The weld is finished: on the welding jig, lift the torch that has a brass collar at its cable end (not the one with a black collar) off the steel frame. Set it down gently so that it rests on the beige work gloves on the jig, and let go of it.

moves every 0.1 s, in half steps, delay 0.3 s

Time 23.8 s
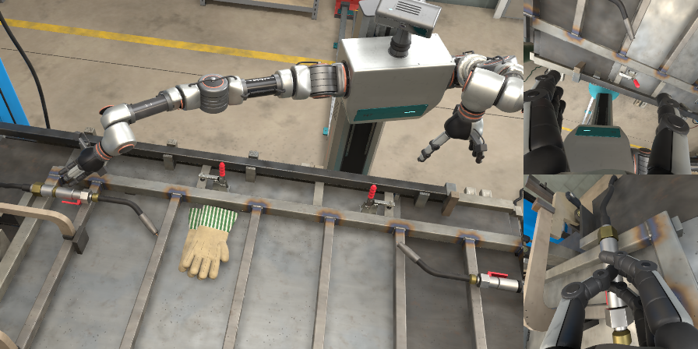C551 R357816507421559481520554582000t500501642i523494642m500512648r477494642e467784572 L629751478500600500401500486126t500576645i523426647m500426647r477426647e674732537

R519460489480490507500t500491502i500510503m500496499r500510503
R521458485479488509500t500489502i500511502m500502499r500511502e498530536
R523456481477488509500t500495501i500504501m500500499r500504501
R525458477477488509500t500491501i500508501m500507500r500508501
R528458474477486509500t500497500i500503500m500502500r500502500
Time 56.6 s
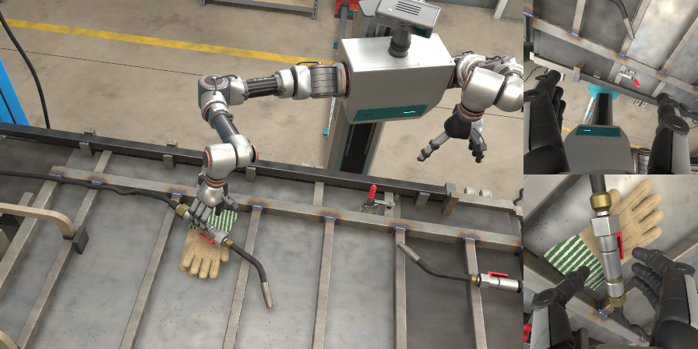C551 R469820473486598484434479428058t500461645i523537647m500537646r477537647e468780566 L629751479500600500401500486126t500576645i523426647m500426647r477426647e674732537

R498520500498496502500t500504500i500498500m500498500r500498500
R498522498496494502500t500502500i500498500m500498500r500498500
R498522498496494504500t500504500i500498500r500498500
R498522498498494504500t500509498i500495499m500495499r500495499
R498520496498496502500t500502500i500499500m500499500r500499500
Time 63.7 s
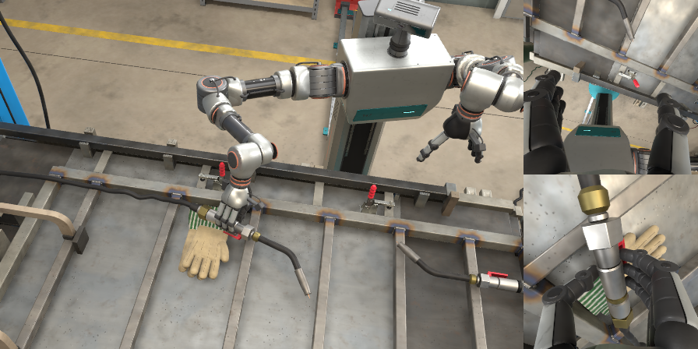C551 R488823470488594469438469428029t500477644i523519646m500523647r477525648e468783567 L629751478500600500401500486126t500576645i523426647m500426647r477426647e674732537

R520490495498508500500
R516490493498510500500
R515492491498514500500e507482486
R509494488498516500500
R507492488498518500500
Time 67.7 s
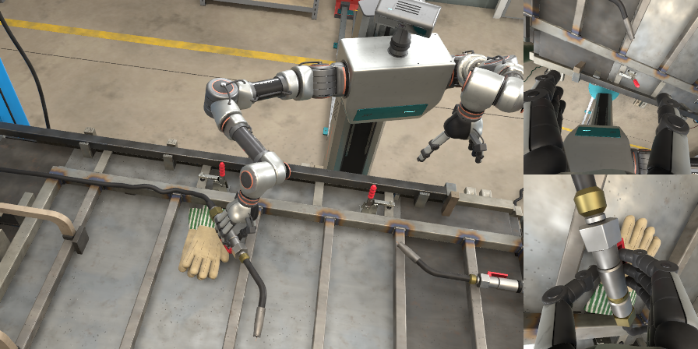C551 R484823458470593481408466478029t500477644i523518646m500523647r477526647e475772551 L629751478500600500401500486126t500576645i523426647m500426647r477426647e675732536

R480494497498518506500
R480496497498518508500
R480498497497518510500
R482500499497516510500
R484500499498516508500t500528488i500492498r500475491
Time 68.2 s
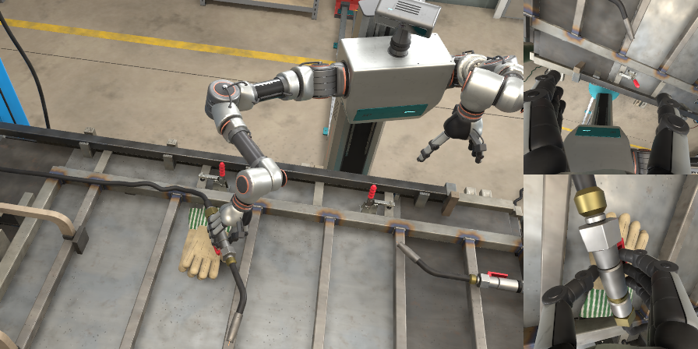C551 R478824456463591484409461490029t500477644i523518646m500523647r477526647e477772549 L629751478500600500401500486126t500576645i523426647m500426647r477426647e674732536

R486500499498516508500
R488500499498514508500
R490500501498512508500
R492500502500510508500
R494502502500510508500
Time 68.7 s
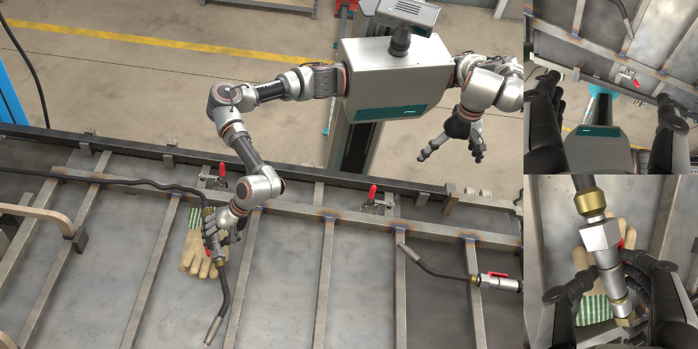C551 R473825456453588488412453501029t500476645i523518646m500523647r477526647e478772546 L629751478500600500401500486126t500576645i523426647m500426647r477426647e674732536

R496502502500510506500
R496500500498508506500
R496500500498508506500
R496500500498508506500
R498502500500506506500
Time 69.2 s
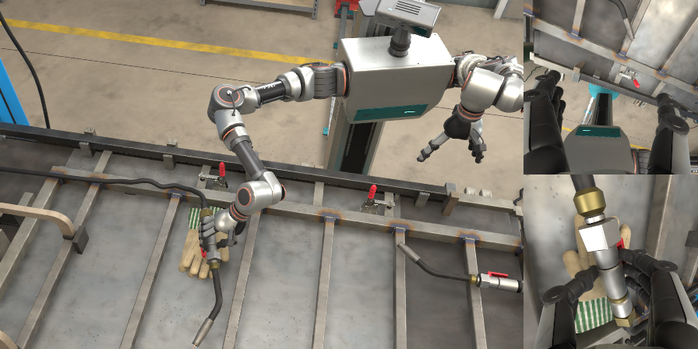C551 R470827455447585490415448505029t500476645i523518646m500523647r477526647e479773544 L629751478500600500401500486126t500576645i523426647m500426647r477426647e674732536

R500502502500506506500
R500502502e500512496
R500498502498504502500
hold
hold
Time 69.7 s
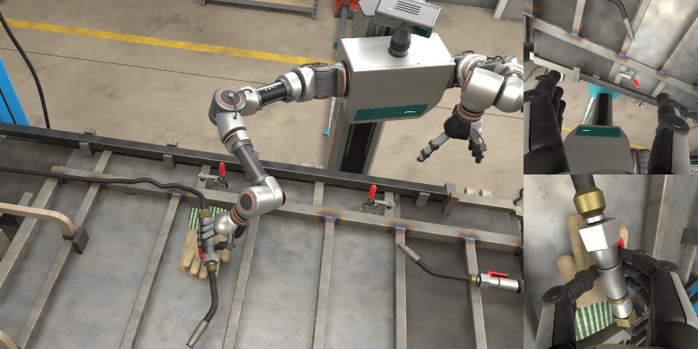C551 R469829455444582492417444506029t500476645i523517646m500523647r477526647e480774543 L629751478500600500401500486126t500576645i523426647m500426647r477426647e675732536

R504494502
hold
R502496502498506502500
R502498502496508504500
R502500500496508506500
R502502500498508508500i500493498r500475490
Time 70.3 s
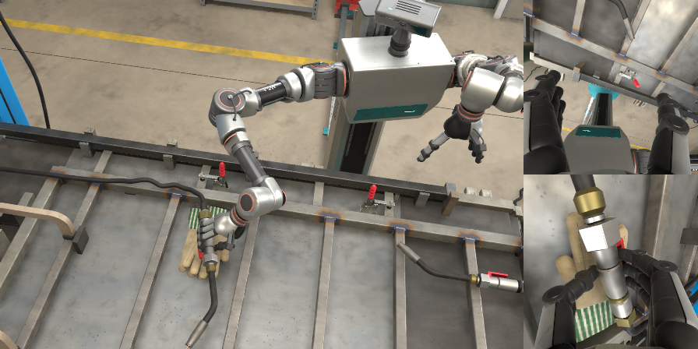C551 R469830455442581493418443508029t500476645i523517646m500523647r477526647e480775543 L629751478500600500401500486126t500576645i523426647m500426647r477426647e675732536

R502504502498508506500
R502502502496508506500
R502502500496508506500
R502502500496508504500
R504502502496508504500
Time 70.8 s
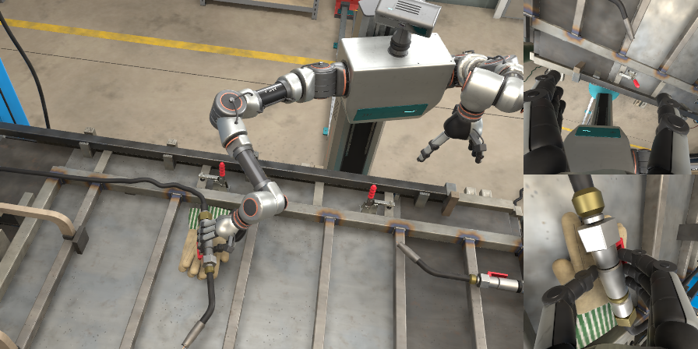C551 R468832455438578494422439511029t500476645i523517646m500523647r477526647e481775541 L629751478500600500401500486126t500576645i523426647m500426647r477426647e675732536

R504500502
R504500502
R504500502
R504500502496506500500
hold
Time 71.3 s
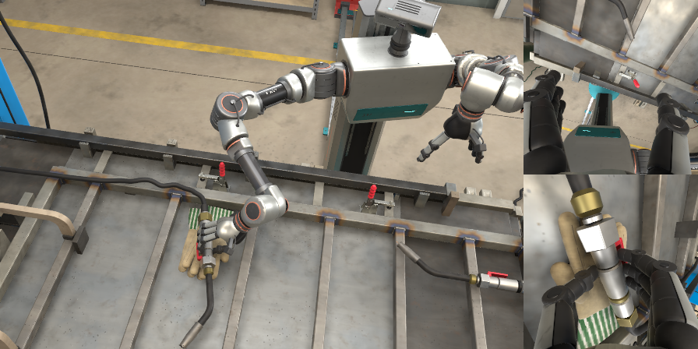C551 R468833455435576495424436512029t500476645i523517646m500523647r477527647e481776540 L629751478500600500401500486126t500576645i523426647m500426647r477426647e675732536

R502502500
hold
Ri500494498r500473490
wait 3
R504500500t500526490i500496499m500484495r500477492
R502498500t500521492i500498499m500487496r500480493
R502500500t500515495i500499499m500491497r500485495
R502498500t500505499i500499500m500497499r500495499
Rt500499500i500499500m500500499r500500501
R502496500t500498500i500501500m500501500r500501500
R502494500t500499500i500500499m500499500r500497500
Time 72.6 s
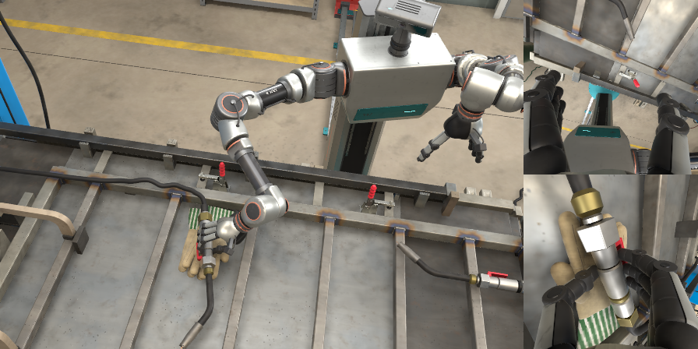C551 R468833455435576495424436513030t500476645i523518646m500524647r477528647e482776540 L629751478500600500401500486126t500576645i523426647m500426647r477426647e675732536

R504494500i500501500m500499500r500497499
R504496500t500498500i500504500m500502500r500500499
R504496500t500493500i500513501m500508500r500504499
R502494500t500498500i500508500m500502500r500499499
R502492502t500494500i500511500m500506500r500504499
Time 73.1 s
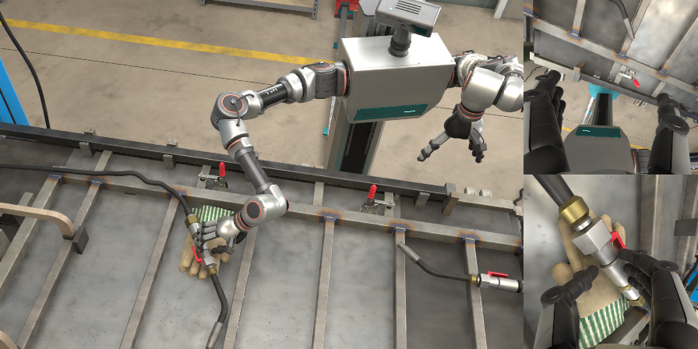C551 R469832455435576495424436515035t500474645i523518646m500526647r477531648e482776540 L629751479500600500401500486126t500576645i523426647m500426647r477426647e675732536

R504488502t500498500i500504500m500501500r500500499
R504482500t500492500i500508500m500507500r500506500
R504476500t500497500i500502500m500502500r500501500
R506470504t500492500i500507500m500507500r500506500e502484502
R508464508t500497500i500502500m500502500r500502500
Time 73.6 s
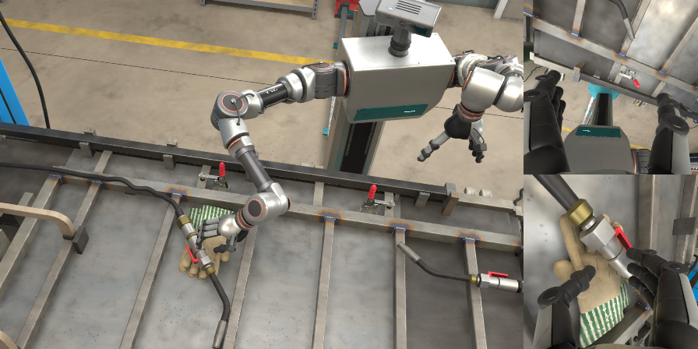C551 R470829456435576495424437516045t500469645i523531646m500531647r477533647e482775540 L629751479500600500401500486126t500576645i523426647m500426647r477426647e675732536

R509456511t500492500i500507500m500507500r500507500
R511450515t500497500i500502500m500502500r500502500
R517444519t500493500i500507500m500507500r500507500
R519440523t500497500i500503500m500502500r500502500
R518442527t500493500i500508500m500507500r500508500
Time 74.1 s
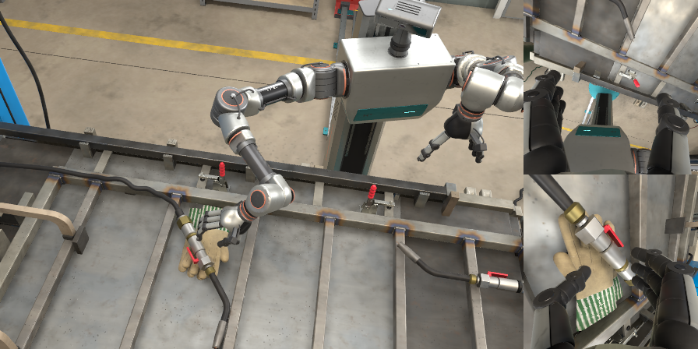C551 R472819458435576495424437516059t500461645i523537646m500538647r477539647e481771542 L629751479500600500401500486126t500576645i523426647m500426647r477426647e674732537

R516444529t500497500i500503500m500502500r500503500
R514450527t500492500i500507500m500507500r500508500e497482512
R513454523t500489500i500511500m500511500r500511500
R511464519t500484500i500516500m500516500r500516500
R507476512t500484500i500517500m500518500r500518500
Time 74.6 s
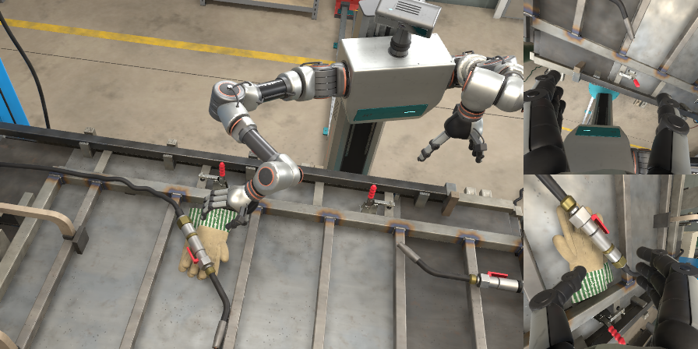C551 R477803465435576495424437516071t500455645i523544647m500544647r477546647e479768546 L629751479500600500401500486126t500576645i523426647m500426647r477426647e674732537

R502488506t500479499i500517500m500519499r500518499
R500496502t500482499i500514500m500516499r500510500
Ri500511500r500507500
Rt500494500r500503500
Ri500502500
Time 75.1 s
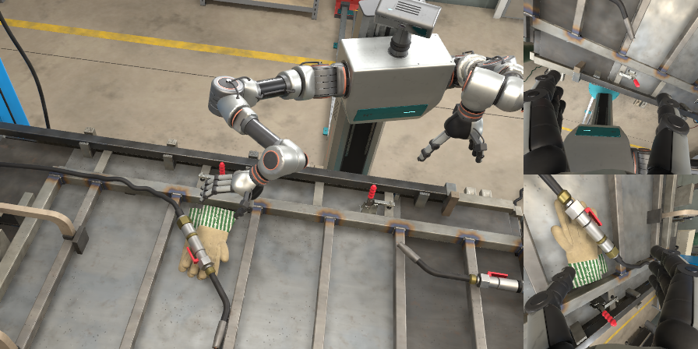C551 R479796468435576495424437515121t500431645i523569647m500570647r477571647e479766547 L629751479500600500401500486126t500576645i523426647m500426647r477426647e674733537

hold
R496506500502498500500t500504500i500496500m500495500r500496500
R480520501504492496500t500505502i500497501m500497501r500498501
R468532502504486492500t500500499i500500499m500499500r500500499
R464536504505482490500t500503500i500497500m500496500r500496500
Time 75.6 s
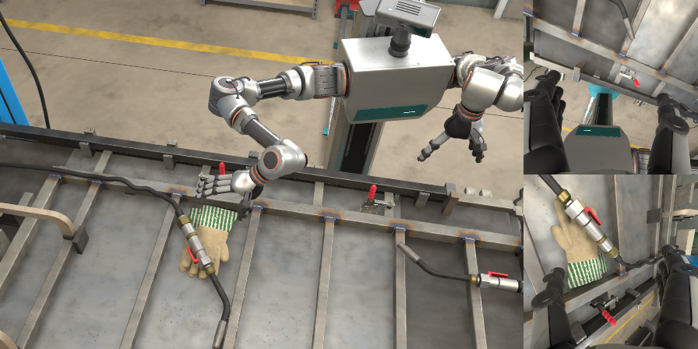C551 R479796468435576495424437515126t500425645i523574647m500574646r477574647e479767547 L629751479500600500401500486126t500576645i523426647m500426647r477426647e674733537

R466536504505482490500t500507499i500492500m500491500r500492500
R470534502505482490500t500511500i500489500m500489500r500488500
R472534502507482490500t500510499i500490499m500489499r500489499
R474534502507482490500t500508499i500490499m500490499r500490499
R474532502506482492500t500506500i500489500m500490500r500490500
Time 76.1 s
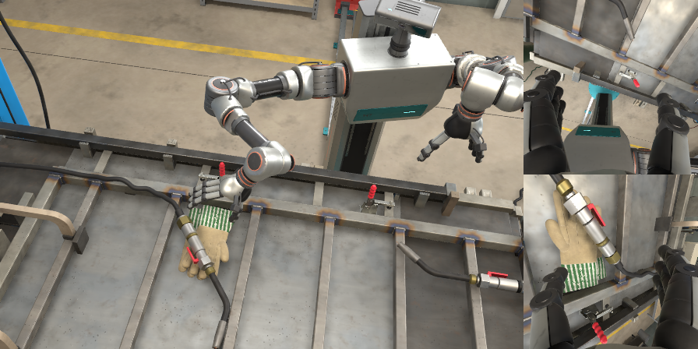C551 R470805469442581490418442501116t500432646i523566647m500565647r477566647e474773554 L629751479500600500401500486126t500576645i523426647m500426647r477426647e674733537

R476532501504484492500t500505500i500495500m500495500r500495500
R478532499505484490500t500506500i500493500m500492500r500492500
R482530497505482490500t500508500m500495500r500495500
R482528497507482490500t500509500i500492500m500492500r500492500
R484528497507484490500t500509500i500489500r500489500
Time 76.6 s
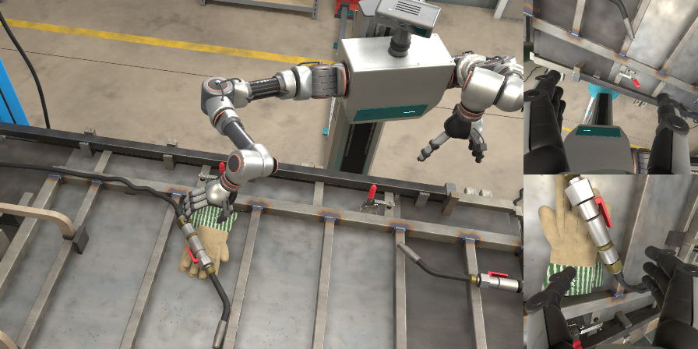C551 R464815469451586487415450484092t500442645i523553647m500552647r477552647e471778560 L629751479500600500401500486126t500576645i523426647m500426647r477426647e674733537

R486528497504484492500t500509500i500488500m500492500r500492500
R486526497504484492500t500508500i500488500m500488500r500489500e495500510
R488524497504484492500t500508499i500495500r500495500 Le504496500
R490522497504486492500t500508499i500495500m500495500r500495500
R488522497504488492500t500509500m500497500r500497500
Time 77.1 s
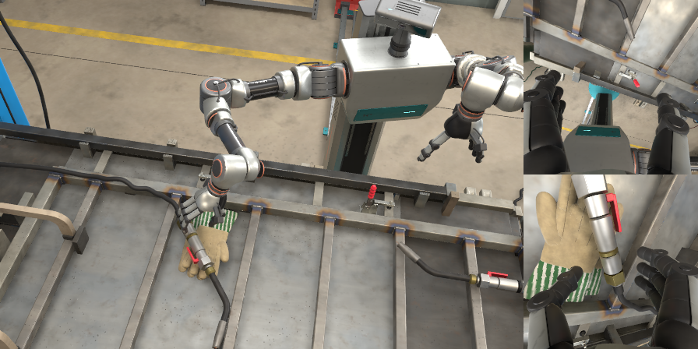C551 R459823469462591485415459467071t500453645i523540647m500542647r477540647e470780562 L629751478500600500401500486126t500576645i523426647m500426647r477426647e675732536

R490518495502492494500t500506500i500495500m500496500r500495500
R492518498500496498500t500501500i500499500m500499500r500499500
R494518498500498500500t500501500i500499500r500499500
R496516498t500502500i500501500
R496514498
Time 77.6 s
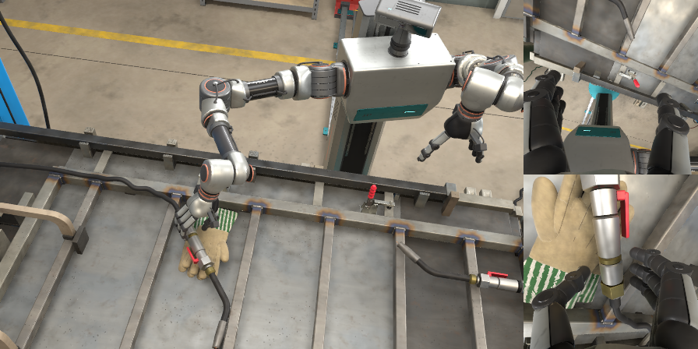C551 R456829468469594484417465457052t500463645i523533647m500533647r477533647e469781562 L629751478500600500401500486126t500576645i523426647m500426647r477426647e674732537

R496514498
R496512498
R498508498
R498506500
hold
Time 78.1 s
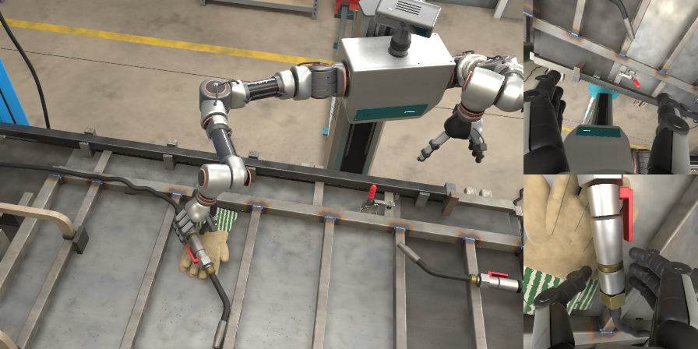C551 R455833467469594484417465456051t500465645i523533647m500533647r477533647e470782562 L629751478500600500401500486126t500576645i523426647m500426647r477426647e674732537

R498504500
R498504500
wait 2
R496506500i500499500m500499500
R496508500t500503500i500497500m500497500r500497500
Rt500505500i500495500m500495500r500495500
Ri500495500m500495500r500495500
Rt500504500i500495500m500495500r500495500
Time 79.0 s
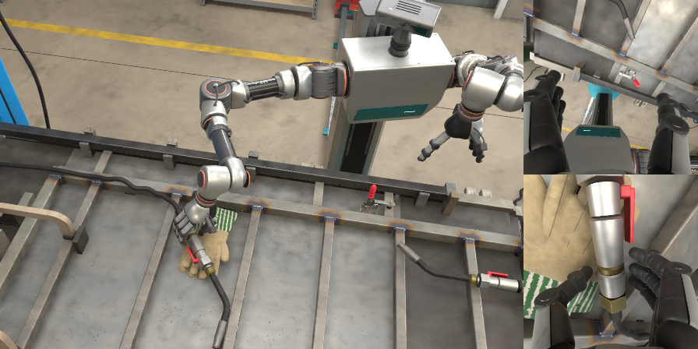C551 R455834467470594484417466456048t500466645i523532647m500532647r477532647e470782562 L630751479500600500401500486126t500576645i523426647m500426647r477426647e674732537

Rt500504500i500495500m500495500r500495500
Rt500504500i500495500m500495500r500495500
Rt500504500i500495500m500495500r500495500
Rt500504501i500495500m500499500r500500499
Rt500499501i500498500m500501500r500501500
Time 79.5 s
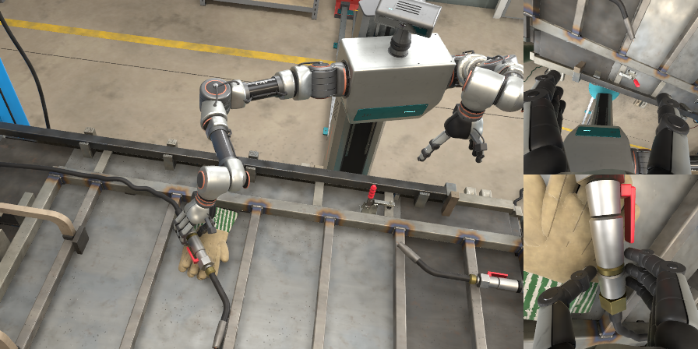C551 R455834467469594484417466456036t500472644i523525647m500526647r477526647e470782562 L629751479500600500401500486126t500576645i523426647m500426647r477426647e674732537

Rt500510497i500495498m500494498r500493498
Rt500521492i500488496m500487496r500486496
Rt500529486i500483494m500482494r500481494
Rt500528488m500483495r500483495
Rt500528488m500483495r500483495
hold
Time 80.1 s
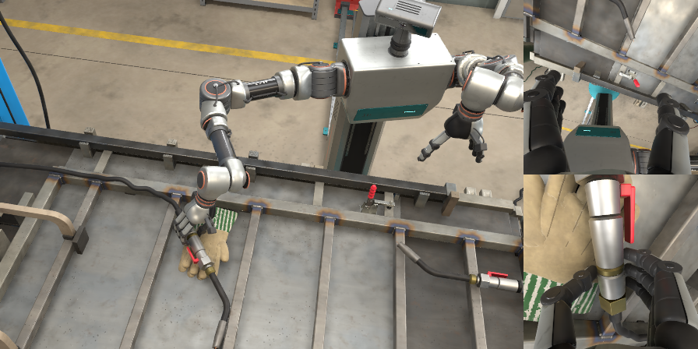C551 R455834467469594484417465456031t500475644i523523646m500524646r477524646e470782562 L629751479500600500401500486126t500576645i523426647m500426647r477426647e674732537

hold
R500498500498500498500
R502494500496502498500
R504492498496504498500
R506492498496504498500
R510490499496506496500
R510488499496508496500
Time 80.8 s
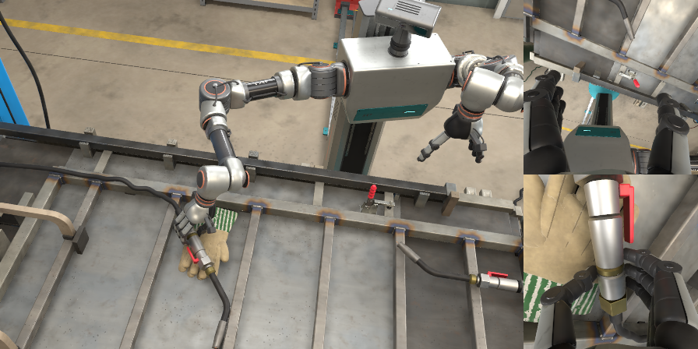C551 R455834467470594483416466458031t500475644i523522646m500524646r477524646e469783563 L629751478500600500401500486126t500576645i523426647m500426647r477426647e674732537

R512488499496510498500
R514488497496510498500
R518486495496512496500e502488496
R522486495496516494500 Le500500500
R524488495496518494500i500486495r500479494
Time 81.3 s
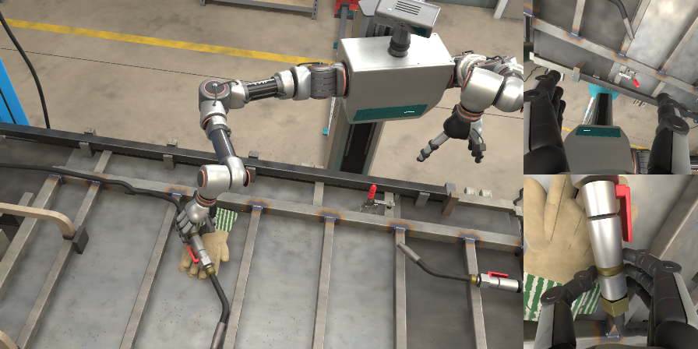C551 R456833467471594483413467463031t500475644i523522646m500524647r477525647e469782563 L629751478500600500401500486126t500576645i523426647m500426647r477426647e674732537

R526488498496520494500e504490492
R528488496496522494500
R530486494496520494500m500481494r500477493
R531486492496520494500
R528488494496520494500
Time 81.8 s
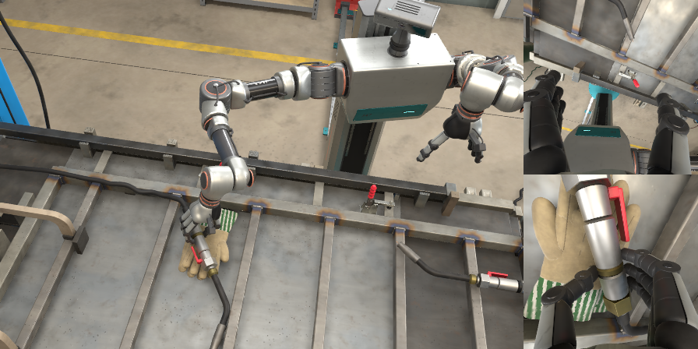C551 R461833466474596487407472478031t500477644i523520646m500525647r477528647e471780560 L629751478500600500401500486126t500576645i523426647m500426647r477426647e674732537

R526490494498518494500i500488496m500481493r500475492
R524490493498516496500
R522490493498518496500
R522490493496518494500
R524490493496516494500
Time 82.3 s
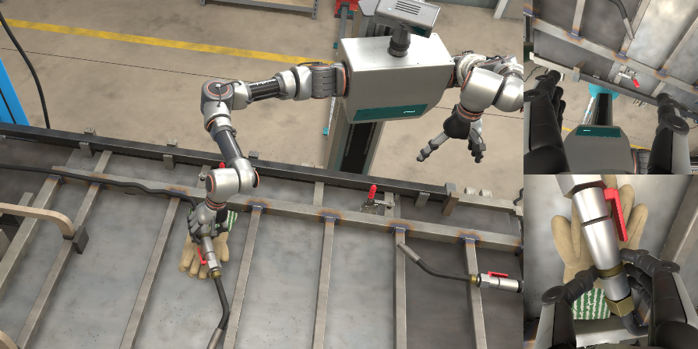C551 R466832465477597491403476491031t500477644i523520646m500525647r477529648e472778556 L629751478500600500401500486126t500576645i523426647m500426647r477426647e674732537

R524490495498516494500t500526489i500489496m500480493r500472491
R524490495498518494500
R522490493496518494500
R522490493496516494500
R522490495498516496500
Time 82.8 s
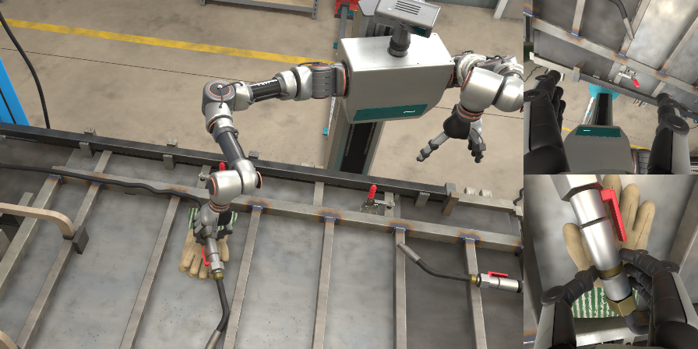C551 R470832464481598493402481502031t500477644i523519646m500525647r477531648e473777554 L629751478500600500401500486126t500576645i523426647m500426647r477426647e674732537

R522490495498516496500
R520492495496516494500
R516492497
hold
Rt500525489i500491497
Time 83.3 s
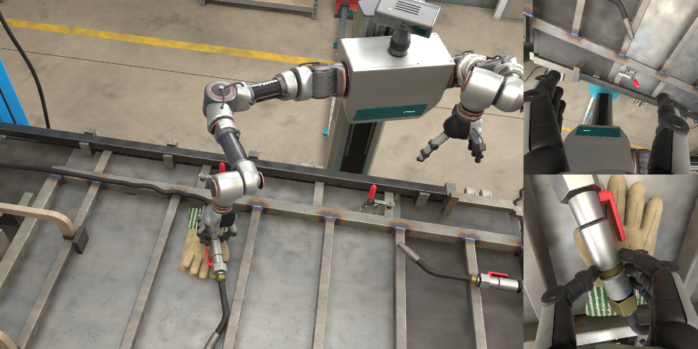C551 R473832463485599494401485509031t500477644i523519646m500526647r477531648e474776553 L629751478500600500401500486126t500576645i523426647m500426647r477426647e674732537

hold
R508490496
R506486498494510494500
R502482498493510490500
R498482500493510488500
R498482500493512488500
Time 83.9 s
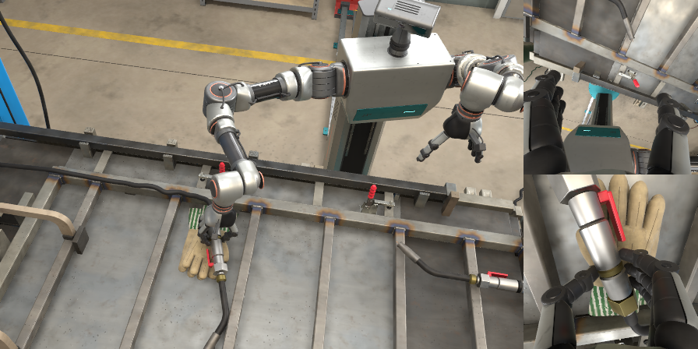C551 R473832463487599493401488511031t500476644i523519646m500526648r477531648e474776553 L629751478500600500401500486126t500576645i523426647m500426647r477426647e674732537

R498486500493512488500
R496486500495510488500
R496488500497510488500
R494490500497510488500
R494492500497510488500
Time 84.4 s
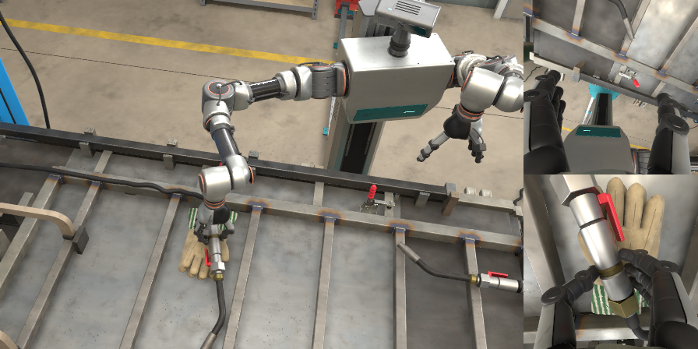C551 R472830463498599489401500514032t500476644i523519646m500526648r477531648e472777556 L629751478500600500401500486126t500576645i523426647m500426647r477426647e674732537

R494494500499510486500
R494494500499508486500
R494494498499508486500
R492494500499508486500
R492496500501508486500
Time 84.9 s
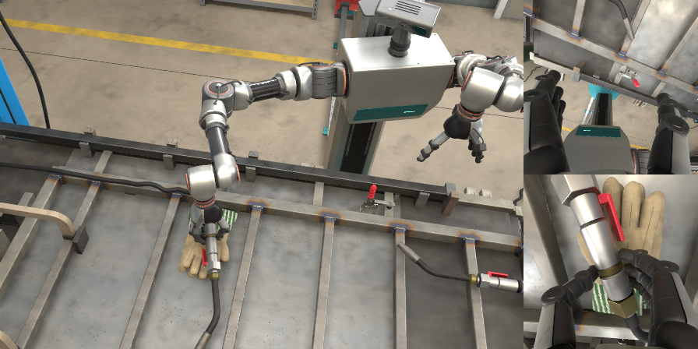C551 R469830464510599488402512517032t500476644i523519646m500525648r477531648e472778556 L629751478500600500401500486126t500576645i523426647m500426647r477426647e674732537

R492498502501508486500e504492492
R492498502501508486500 Le500500500
R494496502
hold
hold
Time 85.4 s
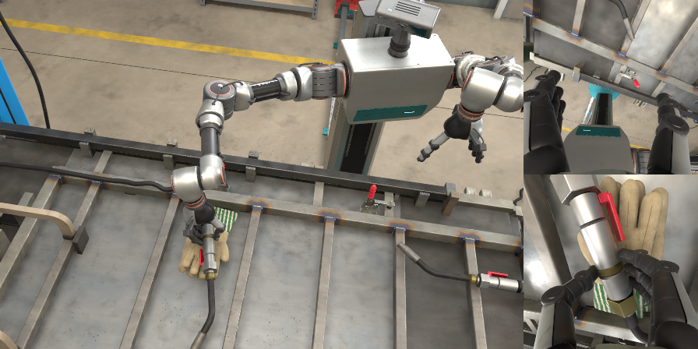C551 R467831463523597488405525519032t500476644i523519646m500525647r477531648e473776554 L629751478500600500401500486126t500576645i523426647m500426647r477426647e674733537

hold
R500498500i500492498m500479492r500470490
R500500500500504500500
R500504500
R498504502498504500500
R500504502
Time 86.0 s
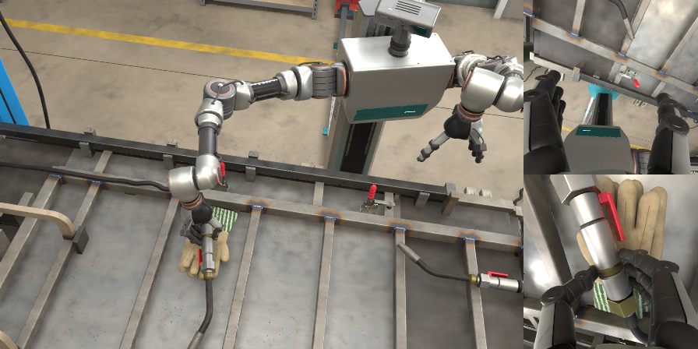C551 R467831463524596488405526519031t500476644i523519646m500525647r477531647e473776554 L629751478500600500401500486126t500576645i523426647m500426647r477426647e674732537

R500504502
R500502502500504500500
R500502502498504500500
R500502502
hold
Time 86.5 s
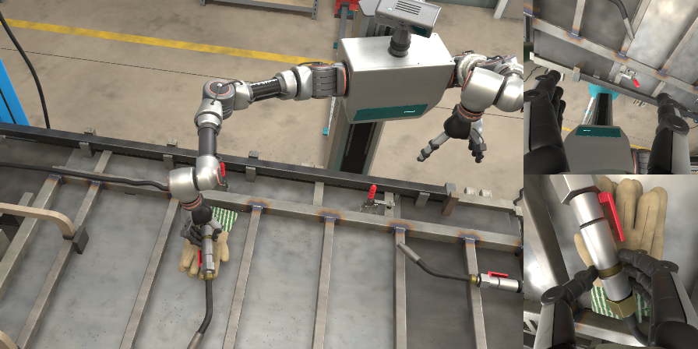C551 R466833464523596486405526518031t500476644i523518646m500525647r477530647e473777556 L629751478500600500401500486126t500576645i523426647m500426647r477426647e674732537

R500500502i500494498m500481493r500472491
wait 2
Rt500514496i500497499m500490497r500485497
Rt500501500i500500501m500499500r500499500
Rt500499500i500501500m500501500r500501500
Rt500499499i500502500m500502500r500502500
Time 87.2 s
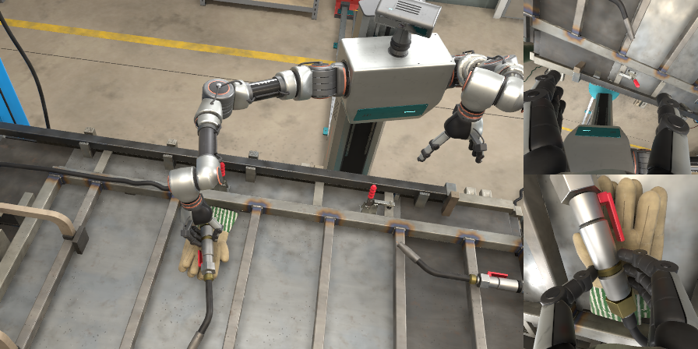C551 R466833464523596485405525518032t500475644i523518646m500524647r477530647e472778556 L629751478500600500401500486126t500576645i523426647m500426647r477426647e674732537

R502500500500504500500t500499500i500503500m500502500r500501500
Rt500498500
Ri500502500r500499500
Rt500499500
R500500502500496500500t500495500i500508500m500505499r500503499
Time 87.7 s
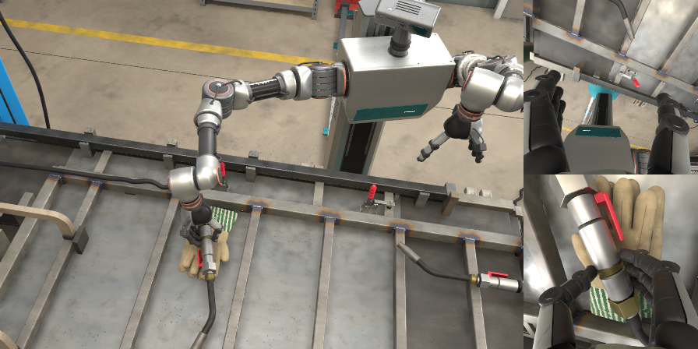C551 R466833464522596485405525520039t500472644i523521646m500528647r477535647e472778557 L629751478500600500401500486126t500576645i523426647m500426647r477426647e674732537

R498500500500488500500t500493500i500512500m500508499r500505499
R500498500500484498500t500495500m500506499r500503499
R500498500500482498500t500493500i500510500m500506500r500506499
R500498500500486500500m500503500
hold
